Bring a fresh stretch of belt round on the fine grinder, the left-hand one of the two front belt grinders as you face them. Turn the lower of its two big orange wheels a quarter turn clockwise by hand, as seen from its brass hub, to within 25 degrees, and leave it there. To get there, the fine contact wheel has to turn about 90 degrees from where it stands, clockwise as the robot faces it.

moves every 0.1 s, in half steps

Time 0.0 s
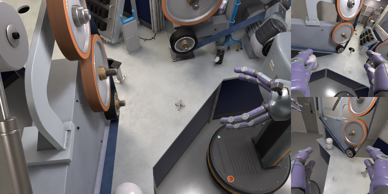C557 R553696507437536431423487563151t522413676i522587676m478587676r478413676e665753557 L553674357422547541537481591151t522588676i522412676m478412676r478588676e632730276

Lt500499500i500501500m500501500r500499500
L490508508501500498500t500491500i500509500m500509500r500491500
L477520521504502498500t500488500i500512500m500512500r500488500
L460534536505502496500t500489500i500511500m500511500r500489500
L442546549506502494500t500492500i500511500m500511500r500489500e484498499
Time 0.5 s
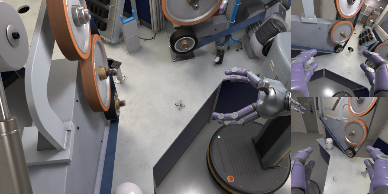C557 R553696507437536431424487563151t522413676i522587676m478587676r478413676e665753557 L547680363424548543537477590131t522575676i522425676m478425676r478575676e633729276

L438548555509502494500t500495500i500511500m500511500r500489500e444514506
L436548559509500494500t500495500i500511500m500511500r500489500e424522511
L433548559508498495500t500494500i500511500m500511500r500489500
L435546563508496495500t500493500i500511500m500511500r500489500
L437544564508494495500t500492500i500512500m500512500r500489500
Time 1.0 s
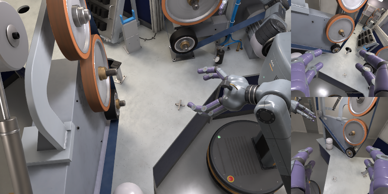C557 R553696507437536431424487563151t522413676i522587676m478587676r478413676e665753557 L529693380426550546534468589105t522566676i522441676m478441676r478559676e613733279

L437542564508492498500t500492500i500511500m500511500r500489500
L437540564508490498500t500491500i500505500m500505500r500495500
L436538566507488497500t500491500i500504500m500504500r500495500
L433538566507486497500t500491500r500498500
L435536568507486500500t500501500i500506500m500506500r500494500
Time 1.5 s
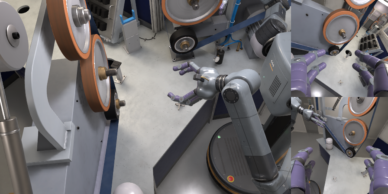C557 R553696507437536431424487563151t522413676i522587676m478587676r478413676e665753557 L512703396424550542524462589085t522553676i522450676m478450676r478550676e592735289

L437534569507484500500t500492499i500518498m500518498r500482498
L437532569507482500500t500498500i500503500m500503500r500497500
L436530570508480503500t500487499i500510499m500510499r500490499
L434530572508478503500t500501500i500490501m500490501r500510501e438490562
L436528573508478503500t500501500e440486571
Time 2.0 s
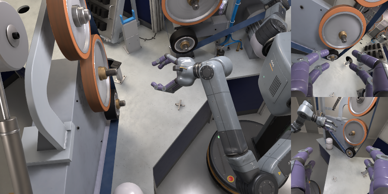C557 R553696507437536431424487563151t522413676i522587676m478587676r478413676e665753557 L492713416417547530507455589069t522546676i522457676m478457676r478543676e573735306

L436526573507478504500t500505500
L439524568507476504500
L444520564505478503500
L455514554505482503500
L468510539505484503500
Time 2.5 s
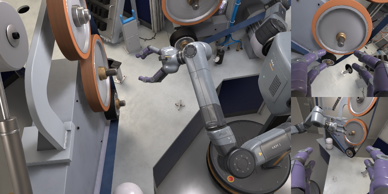C557 R553696507437536431424487563151t522413676i522587676m478587676r478413676e665752557 L476719433412544515490451587079t522550676i522451676m478451676r478549676e560732326

L480504523503490502500
L491502511502496501500
L495500504501498503500
hold
L500500500
hold
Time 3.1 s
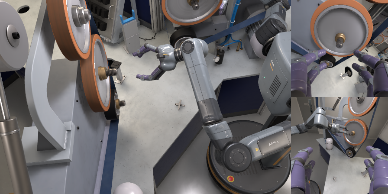C557 R553696507437536431424487563151t522413676i522587676m478587676r478413676e665753557 L474720436410543512488450586079t522550676i522451676m478451676r478549676e557731331

hold
L491504499500498504500
L477512502500494512500
L462520504499492521500e499498502
L451524506500490526500t500499500i500501500m500501500r500499500e498476499
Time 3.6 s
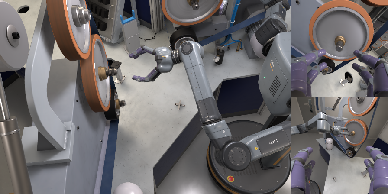C557 R553696507437536431424487563151t522413676i522587676m478587676r478413676e665753557 L468723436406532508489449586079t522550676i522451676m478451676r478549676e557732332

L442522505499488528500t500497500i500504499m500504499r500496499e496460509
L436520504498488529500t500494500i500509499m500509499r500491499e494454520
Re500502500 L430520505499490528500t500498500i500503500m500503500r500497500e494438527
L428516504499492523500t500491499i500512499m500512499r500488499e497408541
L426510500499492521500t500497500i500501500m500501500r500499500e500400555
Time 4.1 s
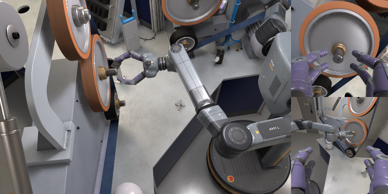C557 R553696507437536431424487563151t522413676i522587676m478587676r478413676e665753557 L448728437400508497494448585063t522542675i522460675m478460675r478540675e556715339

L427508496498492518500t500495499i500507499m500507499r500493499e501424565
L436502496500494512500t500498501i500499501m500499501r500501501e503446559
L447500497501498506500t500496500i500507500m500507500r500493500e502466544
L460500496t500497501i500501501m500501501r500499501e502478530
L473498497t500495499i500508499m500508499r500492499e503484521
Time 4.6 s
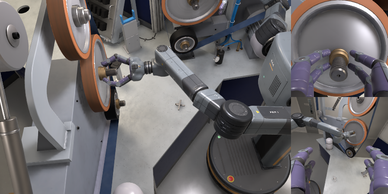C557 R553696507437536431424487563151t522413676i522587676m478587676r478413676e665753557 L433728435400500494495448585054t522537676i522464676m478463676r478536676e556702353

L484496499t500490498i500514497m500515497r500486497e501492513
Lt500500501i500499500m500499500r500502500
Lt500503501i500494501
Lt500502501i500496502m500498501r500503501
Lt500495500i500499501
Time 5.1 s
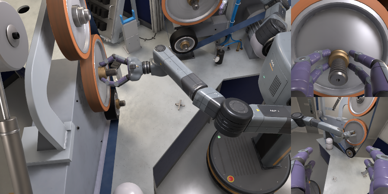C557 R553696507437536431424487563151t522413676i522587676m478587676r478413676e665753557 L431728436400500494495448585051t522535676i522465676m478462676r478536676e556701354

Lt500499500i500501500m500501500r500499500
Lt500495499i500510498m500511498r500490498
Lt500488496i500521494m500523494r500478494
Lt500479493i500531489m500534489r500468489
Li500528489m500533489r500469489
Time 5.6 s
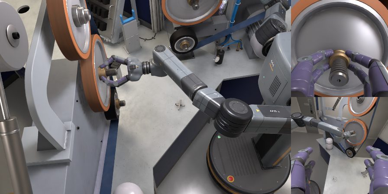C557 R553696507437536431424487563151t522413676i522587676m478587676r478413676e665753557 L431728435400500494495448585032t522525673i522474674m478466675r478532675e556701354

Lm500532489
Li500525490
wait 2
L502498504490500501500e506480513
L502498504478500500500e511462526
L503498507463500498500r500468488e518450538
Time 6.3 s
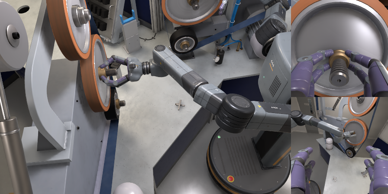C557 R553696507437536431424487563151t522413676i522587676m478587676r478413676e665753557 L431728435400500494495456590031t523524673i522473674m478467675r478533675e557697357

L501498506450500496500e519452541
L503498507437500498500t499489496i500526490
L503498507428500497500i500527490
L503498507422500495500
L503500507419500496500
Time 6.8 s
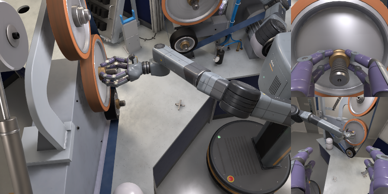C557 R553696507437536431424487563151t522413676i522587676m478587676r478413676e665753557 L431728436400500494494513599031t524523673i522473674m478468675r478532675e562687365

L503500507419500496500
L503500507422500495500m501529490r501469489
L503502507428500497500
L503502507433500497500
L502502504443500496500
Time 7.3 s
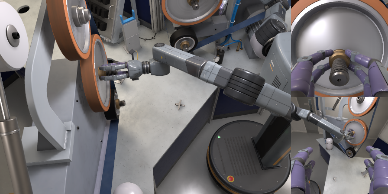C557 R553696507437536431424487563151t522413676i522587676m478587676r478413676e665753557 L431729436400500494496572569031t524524673i522473674m478468675r478532675e565682373

L502502504452500497500
L502502504465500499500e502498508
L502502504479500499500
L502502504489500498500t498488495i501525490m501530489r501469489
Li501525490m501530489r501469489
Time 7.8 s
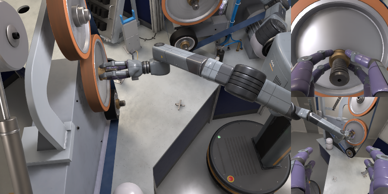C557 R553696507437536431424487563151t522413676i522587676m478587676r478413676e665753557 L431729436400500494497587550031t523524674i522474674m478468675r478532675e567680376

L502502504502500501500i501525490m501529490r501469489
Li501525490m501529490r501469489
Li501525490m501529490r501469489
Lt499491497i501519493m501523493r501476493
Lt500497499i500507498m500508498r500492498
Lt500501500i500499500m500499500r500501500
Lt500502500i500498500m500498500r500502500
Lt500503500i500497500m500497500r500503500
Lt500504500i500497500m500498500r500503500
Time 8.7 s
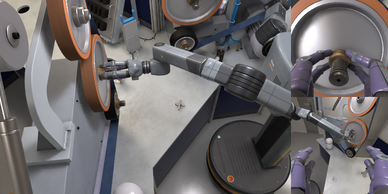C557 R553696507437536431424487563151t522413676i522587676m478587676r478413676e665753557 L431729437400500494497587550036t523526674i522471675m478464675r478535675e566681376

hold
Lr500499500
L504500498t500505501i500495500m500497500r500501500
L519498500t499508501i500493500m500495500r500503500
L539498502501500498500t499508502i500493501m500495500
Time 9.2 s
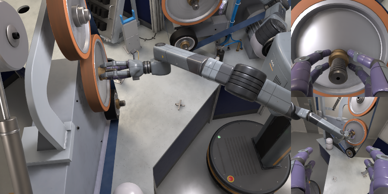C557 R553696507437536431424487563151t522413676i522587676m478587676r478413676e665753557 L433729437400500494497586550048t523533674i522465675m478460675r478537675e567680375

L563496502502500494500t499509501i500492501m500495500r500506500
L579490503499498490500m500499501r500504501
L586486503499498483500t500508501i500493501m500497501r500507501
L589484503502500475500t500505500m500498500r500504500
L583482504502500471500t500507500i500493500m500495500r500506500
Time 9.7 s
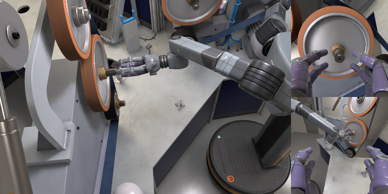C557 R553696507437536431423487563151t522413676i522587676m478587676r478413676e665753557 L452728438401510494506586551068t522544676i522457676m478456676r478544676e576667367

L572482503501498469500t500503500i500496500
L557484504501498472500t500506500i500493500m500493500r500507500
L541486503502500478500m500495500r500505500
L522492502501500487500
hold
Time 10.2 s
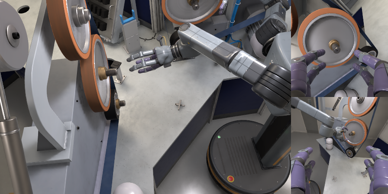C557 R553696507437536431423487563151t522413676i522587676m478587676r478413676e665753557 L469724439406533495526581552083t522551676i522449676m478449676r478551676e581662358

hold
hold
hold
hold
hold
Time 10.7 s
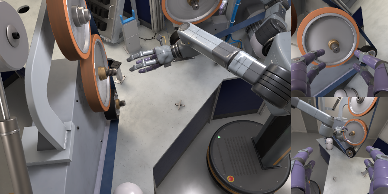C557 R553696507437536431424487563151t522413676i522587676m478587676r478413676e665753557 L469724439406534494526581552084t522552676i522448676m478448676r478552676e581662358

hold
hold
hold
hold
hold
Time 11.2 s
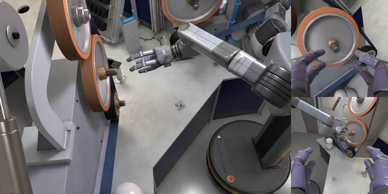C557 R553696507437536431424487563151t522413676i522587676m478587676r478413676e665753557 L469724439406534494526581552084t522552676i522448676m478448676r478552676e581662358

done
